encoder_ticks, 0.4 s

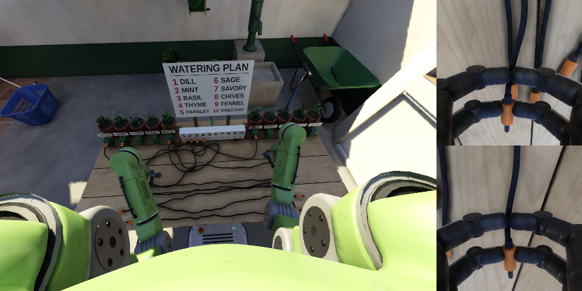R joints 18 -12 34 93 114 152 84, 418 -316 42, 0 -4 -100, 97 24 0, 0, tips 19 -8 131, 18 7 130, -18 11 129, -18 -12 129. L joints 21 -27 36 108 109 152 87, 336 327 48, 0 12 -99, -100 8 1, 0, tips 19 8 131, 18 -7 131, -18 -13 129, -18 10 129. Torso joints 715. Base. Camera 101 -4 747, 53 -3 -85, -6 -100 0
2255,1911,2439,3107,3348,3781,2999,0,19,-8,131,18,7,130,-18,11,129,-18,-12,129,2289,1737,2463,3276,3293,3777,3043,0,19,8,131,18,-7,131,-18,-13,129,-18,10,129,715,0,0,2048

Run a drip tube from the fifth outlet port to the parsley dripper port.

2302,1918,2465,3074,3369,3761,2857,0,19,12,114,18,-23,104,-18,-16,108,-18,17,107,2061,1676,2478,3318,3239,3801,3059,0,19,-12,114,18,23,105,-18,15,108,-18,-17,108,715,0,0,2048
